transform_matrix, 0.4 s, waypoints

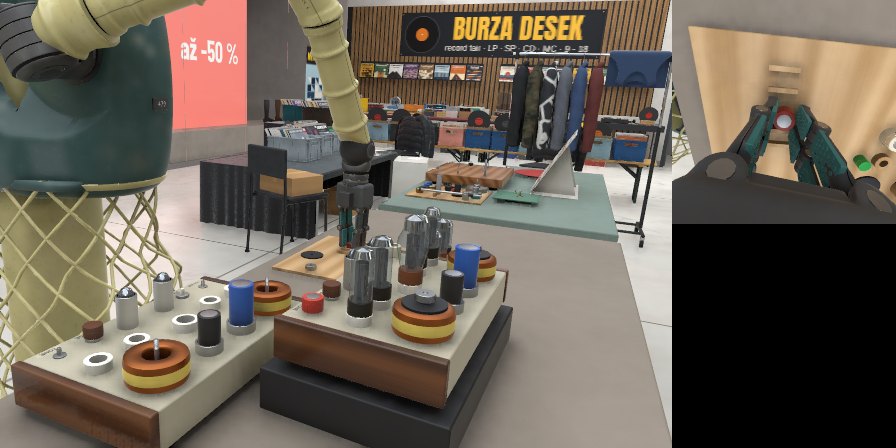R 650 142 35, 0 0 -100, 94 -34 0, 25. Base. Camera 941 -1129 409, -25 94 -25, 96 27 4
matrix: 0.344 0.939 -0.002 0.650 0.939 -0.344 0.004 0.142 0.003 -0.003 -1.000 0.035; gripper: 0.025
base: 0.000 0.000 0.000

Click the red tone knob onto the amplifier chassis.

matrix: 0.344 0.939 -0.001 0.648 0.939 -0.344 0.004 0.134 0.003 -0.002 -1.000 0.071; gripper: 0.001
